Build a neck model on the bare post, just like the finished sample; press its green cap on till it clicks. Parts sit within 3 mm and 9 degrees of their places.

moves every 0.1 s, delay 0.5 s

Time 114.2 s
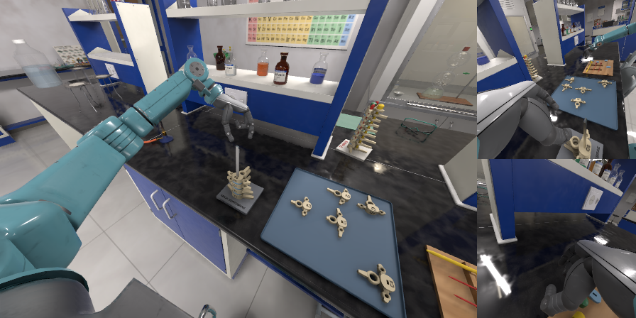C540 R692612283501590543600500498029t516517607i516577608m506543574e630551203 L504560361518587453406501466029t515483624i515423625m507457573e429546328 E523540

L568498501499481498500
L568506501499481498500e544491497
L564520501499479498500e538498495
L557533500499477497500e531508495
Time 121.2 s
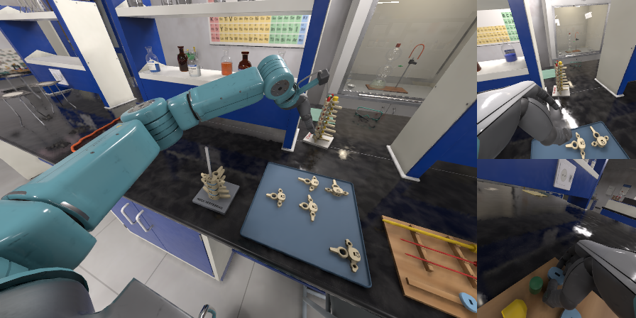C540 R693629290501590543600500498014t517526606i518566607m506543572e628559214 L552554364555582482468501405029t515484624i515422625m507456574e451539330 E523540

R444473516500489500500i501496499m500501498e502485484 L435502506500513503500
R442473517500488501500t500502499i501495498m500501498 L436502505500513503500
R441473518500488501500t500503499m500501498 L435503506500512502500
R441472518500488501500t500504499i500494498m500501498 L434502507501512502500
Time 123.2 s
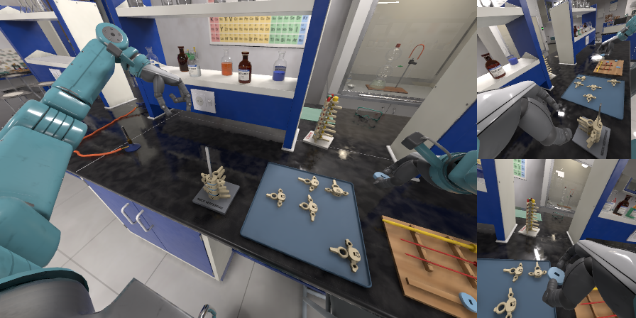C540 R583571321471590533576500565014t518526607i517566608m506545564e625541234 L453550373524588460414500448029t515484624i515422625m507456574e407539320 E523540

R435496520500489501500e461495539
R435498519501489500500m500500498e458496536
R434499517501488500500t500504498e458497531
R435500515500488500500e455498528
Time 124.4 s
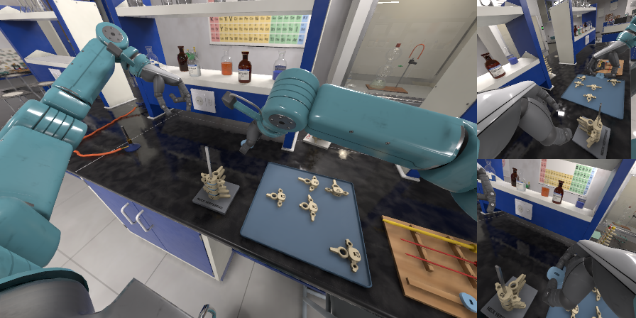C540 R499564344458590513533501594014t518527606i518566608m506545563e574531278 L453550373524588460415500448029t515484624i515422625m507456574e407539320 E523540

R500508500t500503499
R501503500t500501499i500496498
Ri500497499m500500502
Rm500500503
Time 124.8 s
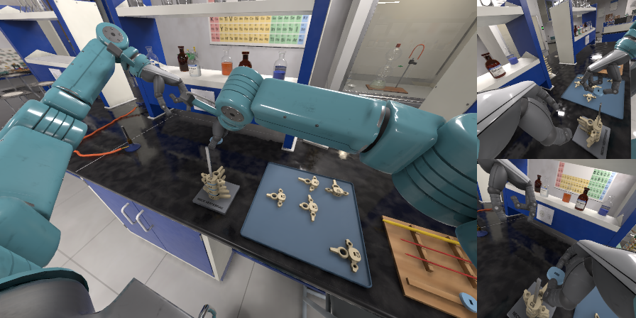C540 R482565349457590509523501597014t518527606i518566608m506545563e559529280 L453550373524588460415500448029t515484624i515422625m507456574e407539320 E523540

hold
Rm500500502
R499500500
R493500499499500500500
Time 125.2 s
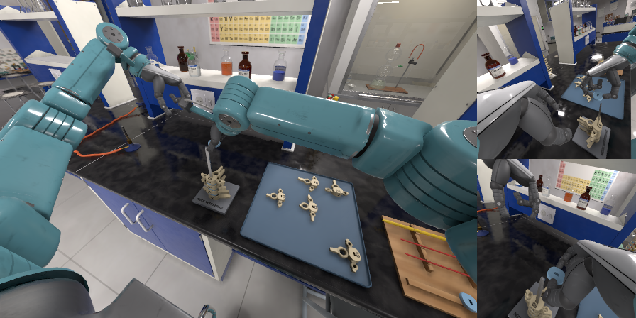C540 R482567349457590510523500597014t518526607i517566608m506545563e559530280 L453550373524588460415500448029t515484624i515422625m507456574e407539320 E523540

R486499497498501500500
R486499497
R489500498499501500500
R494502499
R498504500
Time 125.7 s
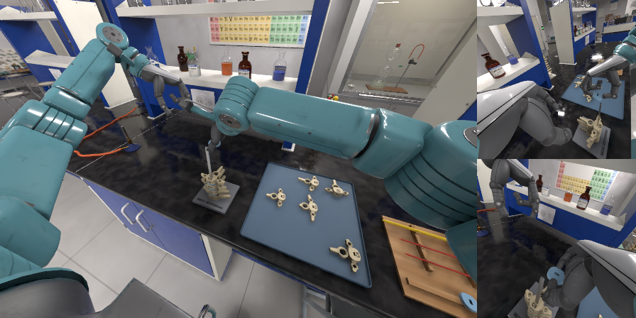C540 R482567349457590510523501597014t518527606i517566608m506545566e558530280 L453550373524588460415500448029t515484624i515422625m507456574e407539320 E523540

R500506500
R500507500
R501505500
hold
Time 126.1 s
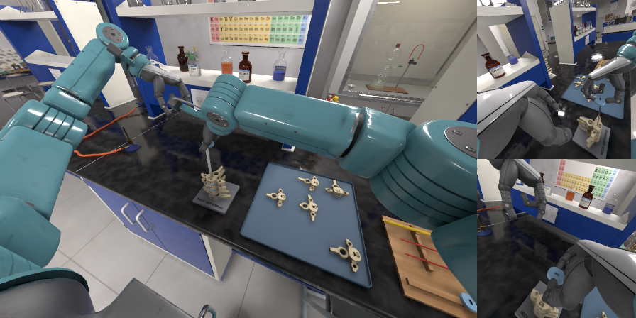C540 R476567348457590508525503597014t518527606i517566608m506545566e553530280 L453550373524588460415500448029t515484624i515422625m507456574e407539320 E523540

hold
hold
R501509500
R501520500
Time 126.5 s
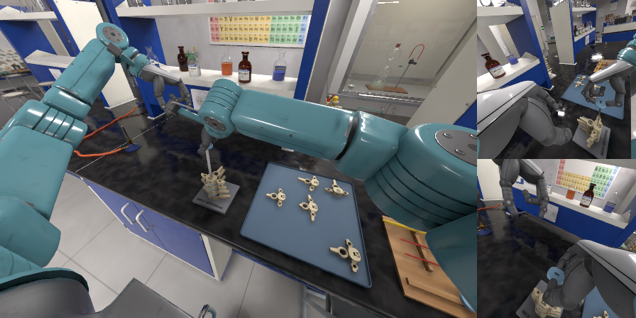C540 R476570348457590508525503597014t518526606i517566608m506545566e553532281 L453550373524588460415500448029t515484624i515422625m507456574e407539320 E523540

R501533501t499501499e503515501
R501542501
R501546501i501496498e500532501
R501546500501500500500t499502499e501540499
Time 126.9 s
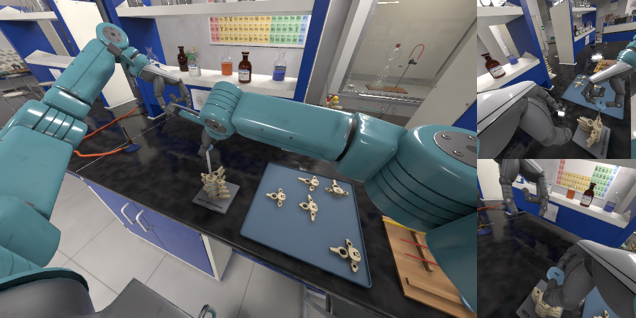C540 R476570348457590509525503597014t518526606i517566608m506545566e553532281 L453550373524588460415500448029t515484624i515422625m507456574e407539320 E523540

R500537500m500500499e499535498
R500525500i500497499e498522498
R500514500t499501499
R500508500m500500501
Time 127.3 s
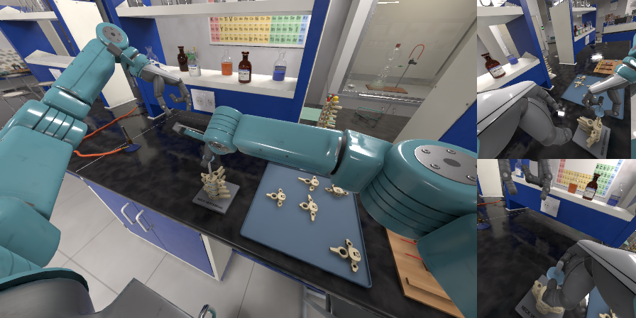C540 R476585348457590508525503597014t518526606i517566608m506545566e554542281 L453550373524588460415500448029t515484624i515422625m507456574e407539320 E523540

R500504501
hold
hold
Ri500498499
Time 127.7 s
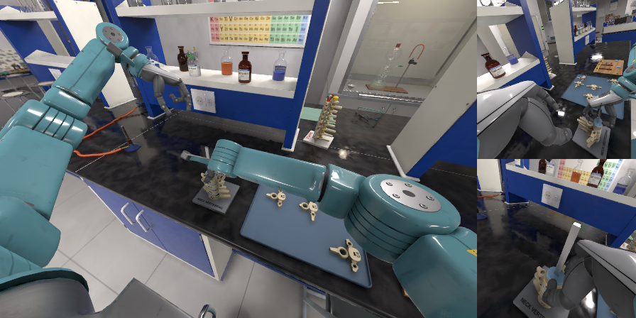C540 R476599348457590509525502597014t518526607i517566608m506545565e553552280 L453550373524588460415500448029t515484624i515422625m507456574e407539320 E523540

R500499500i500499500
Rt500499500i500501500
R501498500t500498500i500501500 L501499500
R503492499t500497500i500502500 L507494499500499500500
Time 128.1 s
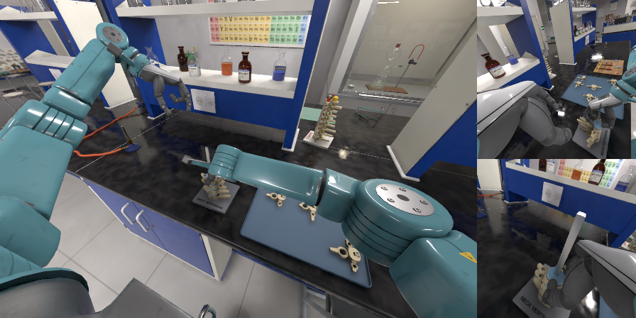C540 R476601348457590509525502597014t518526607i517566608m506545566e553553280 L453550373524588460415500448029t515484624i515422625m507456574e407539320 E523540

R508485497t500497500i500503500 L515487498500497499500
R521479495500501500500t499494500i499508500m500499503 L530479496499493499500e503492502
R535478492499503501500t498494500i499508499m500499505 L545474495499490499500e506492502
R550483488497510501500m500500505 L557477494499489499500e511493505
R560492484495517501500m500500504 L564485495498488498500
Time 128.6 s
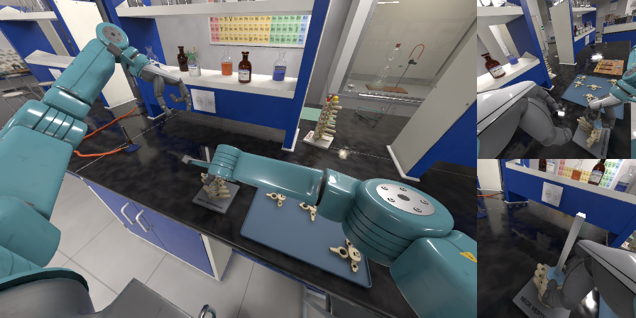C540 R477600348457590509525502597016t518524607i517567608m506545566e554552280 L454549373524588460415500448029t515484624i515422625m507456574e407539320 E523540

R564496483494522502500m500500503e546496489 L567493495498488498500
R566498483494524502500e544495486 L568498495499488497500
R567498483494524501500e542496483 L567500495499488497500
R567497483494524501500e539498481 L567500495499488498500
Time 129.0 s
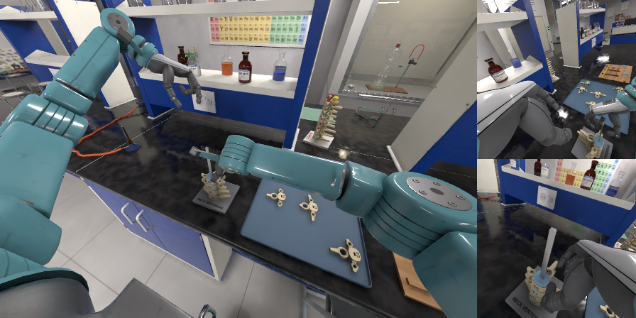C540 R488591345457590511529503596026t516518607i516575608m506544570e568548280 L469540371530588462421500439029t515484624i515422625m507456574e411536321 E523540

R567498483494524501500e536498480 L567500494499488498500
R567499483494525501500e535498478 L566501493500488498500
R568498483495525501500e534498475 L566502493500488498500
R568497482496525501500e531497474 L567504494499488498500
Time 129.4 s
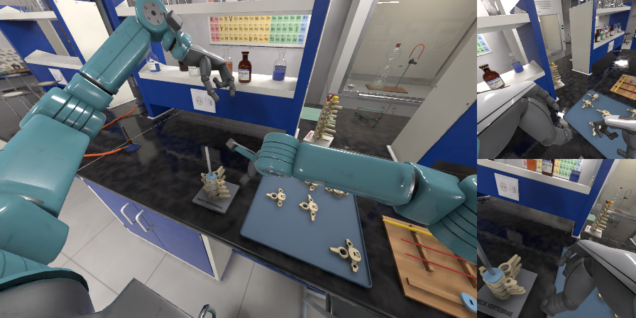C540 R515589338459589518557510581028t516517607i516576607m506544574e587547273 L497537369538586466433500426029t515484624i515422625m507456574e421535326 E523540

R566498482496525500500e528497474 L567511495499487497500
R564499481496524500500e525498474 L565520496499485497500
R563499479496525500500e523498473 L556533496500484497500
R562501475497525499500e522499471 L546545496500484498500
